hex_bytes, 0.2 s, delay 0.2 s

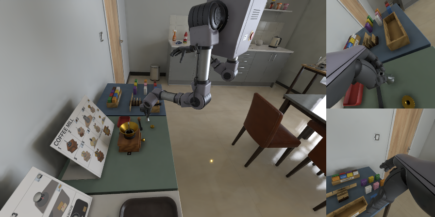R 131 349 1249, -54 82 -19, -65 -27 71, 96, tips 15 -12 123, 26 105 124, 5 106 125, -16 106 122, -40 102 103. L -76 685 880, 0 100 0, 38 0 -93, 9, tips 15 -35 124, 22 -59 125, 5 -58 125, -12 -41 58, -27 -39 53. Base. Camera 759, 4 57 82, 100 -6 0

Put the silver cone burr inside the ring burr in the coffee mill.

8008008008008008000008008008008008008008008008008008008008008008006A890F62980180460DFFF80C7BF7CD8008277F38008327DD800800800800800800800800800
